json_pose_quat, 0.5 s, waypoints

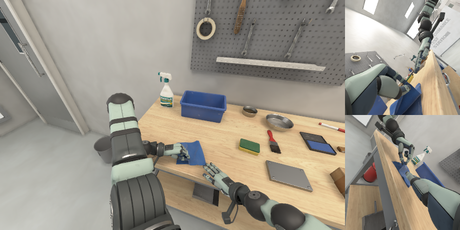R 360 241 12, -3 23 -97, 10 97 22, 25, tips 46 87 63, 23 121 81, 4 128 86, -15 123 80. L 313 387 49, 63 -37 -68, -62 29 -73, 0, tips 13 -34 103, 14 -47 104, 5 -38 53, -8 -36 47. Camera 91 82 584, 35 72 -60, 90 -43 0
{"right": {"position": [0.360, 0.241, 0.012], "rotation": [0.021, -0.047, -0.992, -0.113], "gripper": 0.025, "thumb": [0.046, 0.087, 0.063], "index": [0.023, 0.121, 0.081], "middle": [0.004, 0.128, 0.086], "ring": [-0.015, 0.123, 0.080]}, "left": {"position": [0.313, 0.387, 0.049], "rotation": [0.189, -0.482, 0.780, -0.352], "gripper": 0.000, "thumb": [0.013, -0.034, 0.103], "index": [0.014, -0.047, 0.104], "middle": [0.005, -0.038, 0.053], "ring": [-0.008, -0.036, 0.047]}}

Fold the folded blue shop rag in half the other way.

{"right": {"position": [0.361, 0.241, 0.012], "rotation": [0.022, -0.048, -0.993, -0.110], "thumb": [0.047, 0.087, 0.062], "middle": [0.003, 0.128, 0.087], "ring": [-0.015, 0.122, 0.081]}, "left": {"position": [0.285, 0.400, 0.036], "rotation": [0.165, -0.492, 0.793, -0.319], "thumb": [0.013, -0.039, 0.101], "index": [0.015, -0.041, 0.102]}}
